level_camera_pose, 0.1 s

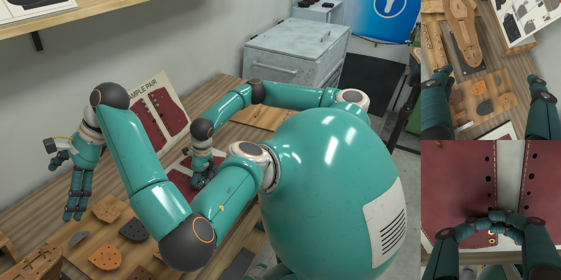R -26 768 798, 0 100 0, 56 0 83, 0, tips 0 -8 129, 12 5 129, -12 4 130. L -319 482 489, -54 82 -18, -55 -19 81, 126, tips 0 75 145, 12 -74 147, -12 -74 147. Base. Camera 1611, 0 58 81, 100 0 0
R493692450500600500556500583000t500500500i500500500m500500500 L420620372446582482445481581126t500500500i500500500m500500500 B500500500

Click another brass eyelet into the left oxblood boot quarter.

R493692450500600500556500583010t500492501i500509501m500510501
